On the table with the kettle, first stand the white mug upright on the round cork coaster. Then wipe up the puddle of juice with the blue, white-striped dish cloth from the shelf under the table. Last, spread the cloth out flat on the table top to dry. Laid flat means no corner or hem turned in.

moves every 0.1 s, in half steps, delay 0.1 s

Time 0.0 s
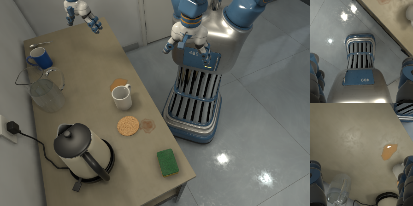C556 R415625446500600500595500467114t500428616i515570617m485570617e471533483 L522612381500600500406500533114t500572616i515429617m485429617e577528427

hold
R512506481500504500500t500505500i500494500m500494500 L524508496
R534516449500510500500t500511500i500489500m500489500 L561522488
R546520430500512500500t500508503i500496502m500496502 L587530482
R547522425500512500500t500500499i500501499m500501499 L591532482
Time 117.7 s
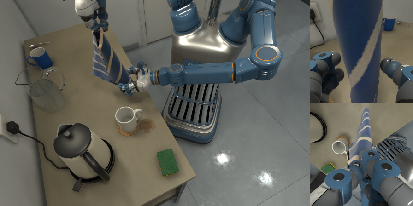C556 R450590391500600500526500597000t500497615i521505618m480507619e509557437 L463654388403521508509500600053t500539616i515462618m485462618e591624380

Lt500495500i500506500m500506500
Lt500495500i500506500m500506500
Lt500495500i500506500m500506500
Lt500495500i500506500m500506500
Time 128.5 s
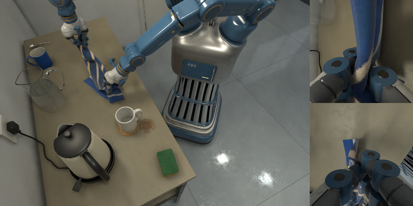C556 R409643438500600500574500567000t500498615i521505618m480507619e483569436 L441671394436576488561559552000t500503616i520495618m480497617e539590419

R543544530t500504498i494497499m505495498e521494492 L539534527499506486500
R541542530t500504497e518492494 L534530525497506486500
R541542532502502498500 L532526523495508488500
R541542532504502496500t500505496i494495498m505494497 L530522521495512490500
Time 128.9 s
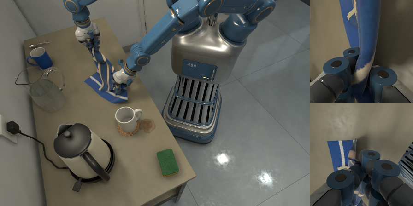C556 R419653444500600500574500567000t500498615i521505618m480507619e488567435 L449678399444582489570554548000t500503616i520495618m480497617e539587421

R543542532504502496500t500504497i494497498m505495497 L528516520497512488500
R543540532503500494500 L526510518497512488500
R541540534503500494500 L526508520495512488500
R541540536504502496500m505496498 L524510520495512488500
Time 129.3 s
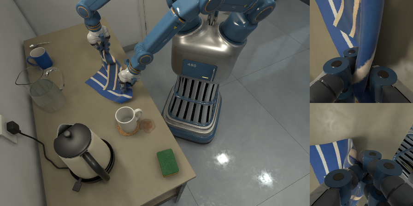C556 R428663452504600503574495567000t500497615i521506618m480506619e489567434 L456682404450586492578549539000t500503616i520495618m480497617e540585422

R541540534504502496500 L524510518495512488500
R543538534505500493500 L523506514495512490500
R545538534505500491500 L521504514497512490500
R545536532507502491500 L519504514497510492500
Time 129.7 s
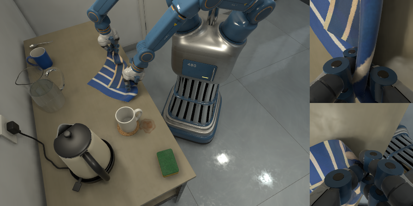C556 R437672459509599506574490566000t500497615i521506618m480506619e488568434 L461684407456590493585544530000t500503616i520495618m480497617e540583424

R547534532507500491500 L517504512497508494500
R549534532507500491500 L517500511497508494500
R551532532507500489500 L517500512497508494500
R549532532507500489500 L515500513498508496500
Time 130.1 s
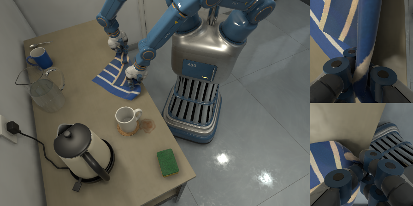C556 R448680466515598511574481565000t500497615i521506618m480506619e486570433 L465684410460592494589540523000t500503616i520495618m479497617e540581425

R545530528507500491500 L513500509498508496500
R536524523505500493500 L511500507500506496500
R521512512504500496500 L506500503500502496500
hold
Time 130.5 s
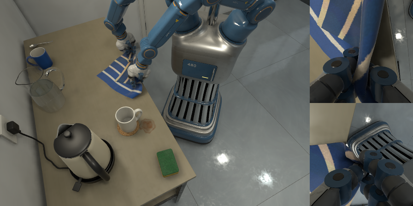C556 R457686472521596516572474564000t500497615i521506618m480506619e483574432 L467685412463593495591538518000t500503616i520495618m479497617e541579425

L500500500500500500500
hold
hold
hold
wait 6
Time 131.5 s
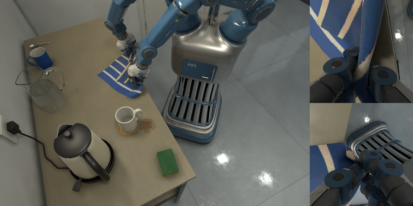C556 R457686472522596516572473563000t500497615i521506618m480506619e483574432 L467685412463593495591537518000t500503616i520495618m479497617e541579425

hold
hold
hold
hold
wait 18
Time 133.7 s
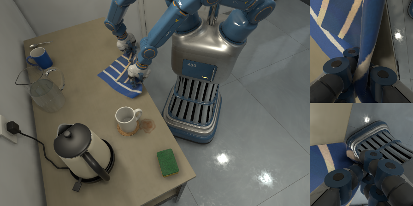C556 R457686472522596516572473563000t500497615i521506618m480506619e483574432 L467685412463593495591537518000t500503616i520495618m479497617e541579425

hold
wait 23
R501496494e509502493 L499478492499504508500
R503492486498500500500e515498493 L499458484497506514500
R504488480498500502500 L500452480497508514500
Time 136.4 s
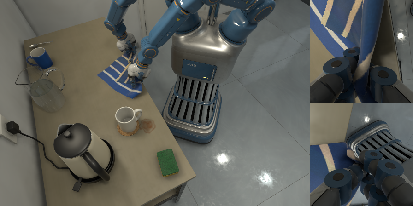C556 R457686471522596516572473563000t500497615i520506618m480506619e484574431 L467682411459591495590541516000t500503616i520495618m479497617e542578425

R506488477498500502500 L498454478497510514500
R506488473498500502500 L497456472495514514500
R505488469498500504500 L497458470495516512500
R505488469498500504500 L497460472495514512500
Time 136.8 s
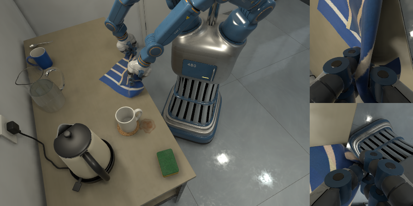C556 R458683465520597514573475564000t500497615i520506618m480506619e489572430 L467672405449586496586551507000t500503615i520495618m479497617e550573419

R504488474498500502500 L498466474495512511500
R503494486t500506496i495495498m505495497 L499478484497508506500
R502498496t500507495i495494497m505494496
Rt500509494i495492496m505492496
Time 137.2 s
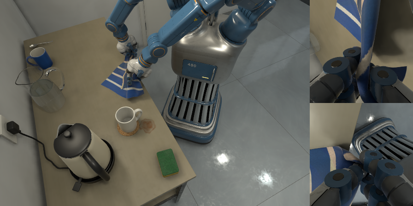C556 R459681460519597514573477564000t500497615i520506618m480506619e494570429 L466666401444583498583556499000t500503615i520495618m479497617e556573412

Ri495491496m505492496
Rt500506496i495495498m505495498
Rt500505497i495496498m505496498
hold
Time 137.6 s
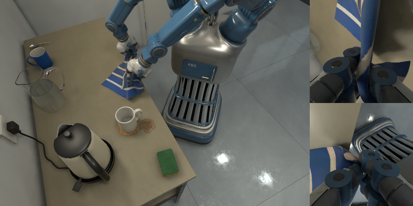C556 R459681460519597513573477564000t500496615i520506618m480506618e494570429 L466666401444583498583556499000t500503615i520495618m479497617e557573412

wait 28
R500500498 L500500502493516495500
L498500502485534487500
R500500496 L498500500483538486500
L498500500481538488500
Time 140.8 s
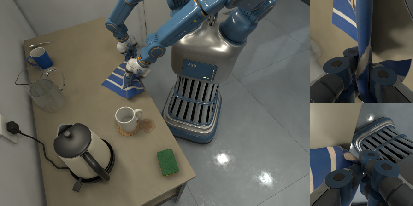C556 R459681460519597513573477564000t500496615i520505618m480506618e494570429 L466666401447585500584552485000t500503615i520495618m479497617e557574411

R500500498 L500500502481538488500
R500500498 L500500502483538486500
R500500496 L498500500483538486500
L498500502481538488500
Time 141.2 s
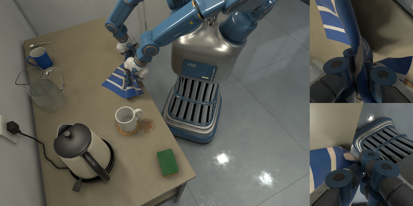C556 R459681459519597513573477564000t500496615i520505618m480506618e495571429 L466666401457590502580539454000t500503615i520495618m479497617e555578409

R500500498498498502500 L498500502481538488500
R500500498 L498500502481538486500
R500500498500500500500 L498500502481538486500
R500500496 L498500502483538486500
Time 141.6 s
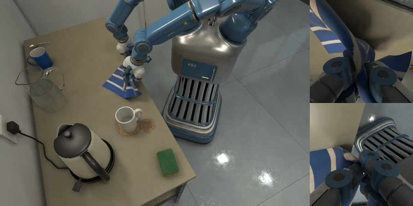C556 R459681458518598513573478565000t500496615i520505618m480506618e495570429 L465667402467594499566523428000t500503615i520495618m479497617e552581410

L498500500483538486500
R502498498 L498500500483536488500
Rt500507496i495495498m505495498 L498500502489522493500
R500500500t500508495i495494497m505494497 L500498500
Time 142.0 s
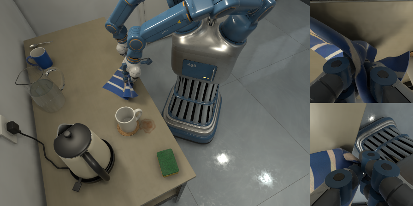C556 R459681458518598513573478565000t500496615i520505618m480506618e496570428 L465667402476597495543506410000t500503615i520495618m479498617e549584412

Rt500509494i495493496m505493496
Rt500510493i495490495m505490495
Rt500511492i495489494m505489494
Ri495488493
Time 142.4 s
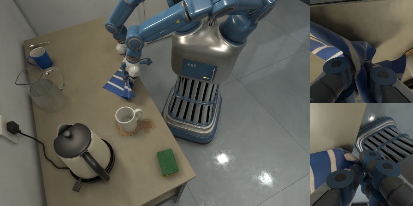C556 R459681457518598513573478565000t500497615i520506619m480506619e496571428 L465667402477597494541504409000t500503615i520495618m479498617e548584412

R500500502
Rm505489493
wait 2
Rm505489494
hold
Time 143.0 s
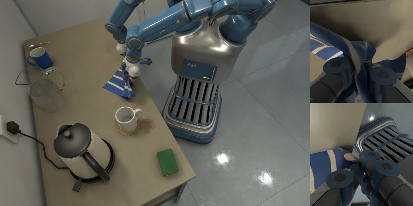C556 R459681457518598513573478565000t500497615i520506618m480506618e496571428 L465667402477597494541504409000t500503615i520495618m479498617e548584412

hold
hold
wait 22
R475472494498500504500 L490494497496500504500
R453444488497500506500 L477486494495498509500
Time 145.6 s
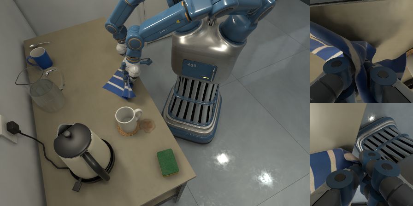C556 R459681457518598513573478565000t500497615i520506618m480505618e496571428 L465667402477597494541504409000t500503615i520495618m479498617e548584412

R444436485495498507500 L471482495495496511500
R444438485495498507500 L472484497497496510500
R444438485497500506500 L472486497497496510500
R444438483497500506500 L471486495495496511500
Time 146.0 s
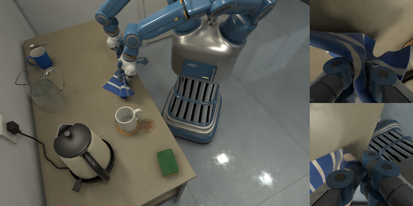C556 R448668454513599509574484566000t500497615i520506618m480505618e498565432 L459664401470595490543504410000t500503615i520495618m479498617e547584414

R444438481495498507500 L471486495495496511500
R442440481495498507500 L469486495495496511500
R440444479497500506500 L467486493497496510500
R440446475497500506500t500510493i495490495m505491495 L467488491497496512500
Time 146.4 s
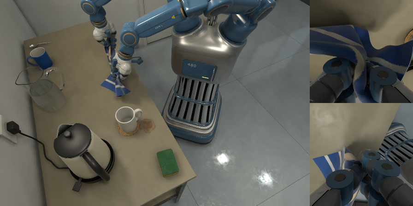C556 R435655450508599506574490567000t500497615i520506618m480505618e497563435 L452660399463592486546505411000t500503615i520495618m479498617e545584416

R437448474496500504500t500511492i495489494m505490494 L465490491495496514500
R437452472496498504500m505489494 L463490493495498514500
R437454472496498504500t500512491 L463490493497498514500
R437454470496500504500t500510493i495491495m505491495 L463490491497496514500
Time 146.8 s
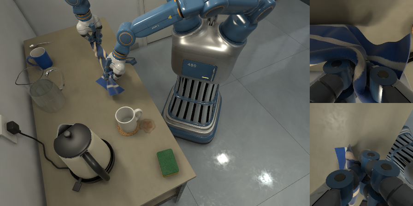C556 R421643444504600504574494567000t500497615i520505618m480505618e492564436 L444658397455587482547507412000t500503615i520495618m479498617e542587418

R437454468496500504500t500511492i495490494 L463490489495496514500
R437456470496498504500t500512491i495489494m505490494 L463490491495496514500
R444460475496498504500 L467492493497498512500
R456468480 L475494494499498510500
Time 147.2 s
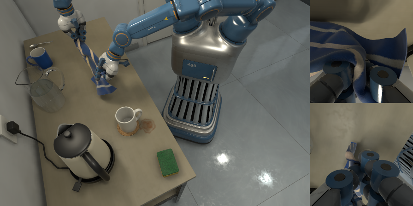C556 R407633437501600501573498568000t500497615i520505618m479505618e483568438 L436656395446581479549510413000t500503615i520495618m479498617e539591420

R477482490498500502500 L488496495499498506500
R492494499
hold
R500498502
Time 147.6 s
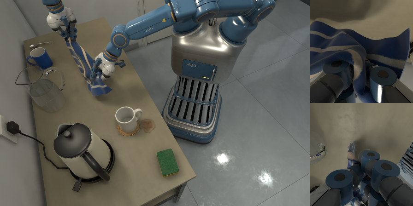C556 R401629434500600500573500568000t500497615i521505618m479505618e478570440 L432655394442579478550512414000t500503615i520495618m479498617e537593421

hold
hold
hold
hold
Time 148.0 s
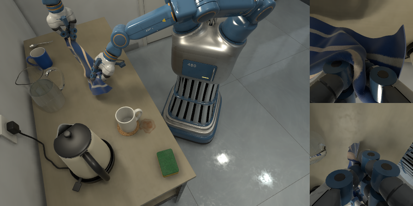C556 R401629433500600500573500568000t500497615i521505618m479505618e478570440 L432655394442579478550512414000t500503615i520495618m479498617e537593421

hold
hold
hold
hold
